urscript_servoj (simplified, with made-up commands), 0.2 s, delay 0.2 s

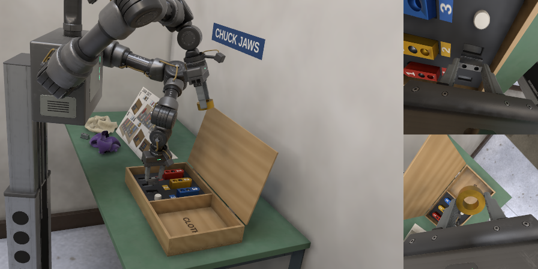R joints 140 29 -117 115 -73 19 4, 521 -237 508, 33 -8 -94, -23 -97 0, 53. L joints 83 -12 -119 92 -72 -1 -54, 376 7 101, -7 19 -98, -93 -36 -1, 45. Torso joints 923. Base. Camera 389 -1510 880, 10 93 -35, 99 -6 12
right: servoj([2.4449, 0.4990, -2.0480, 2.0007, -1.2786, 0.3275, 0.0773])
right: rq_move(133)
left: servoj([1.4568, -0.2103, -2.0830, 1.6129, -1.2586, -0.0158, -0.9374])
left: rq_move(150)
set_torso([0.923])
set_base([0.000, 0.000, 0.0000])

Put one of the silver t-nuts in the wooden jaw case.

right: servoj([2.4471, 0.4994, -2.0468, 2.0025, -1.2794, 0.3282, 0.0787])
right: rq_move(156)
left: servoj([1.4236, -0.2260, -2.1079, 1.5595, -1.2391, -0.0312, -0.9664])
left: rq_move(172)
